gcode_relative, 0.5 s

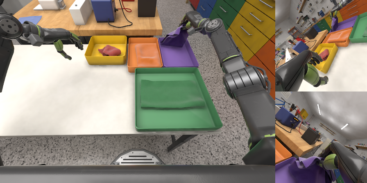R 809 -262 160, 62 21 -76, 71 25 65, 0, tips 15 37 126, 23 51 126, 4 51 126, -12 47 122, -28 49 109. L 553 290 168, 17 -12 -98, -79 58 -21, 54, tips 15 -12 124, 21 -81 125, 4 -81 125, -13 -81 122, -27 -84 109. Base. Head 0 55. Camera 96 1 506, 57 0 -82, 0 -100 0

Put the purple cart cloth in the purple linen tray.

T1 G91 G1 X-20.0 Y2.4 Z-13.8 A-0.3 B1.1 C-3.4 S0.0
T2 G91 G1 X0.0 Y0.0 Z0.0 A0.0 B0.0 C0.0 S53.5
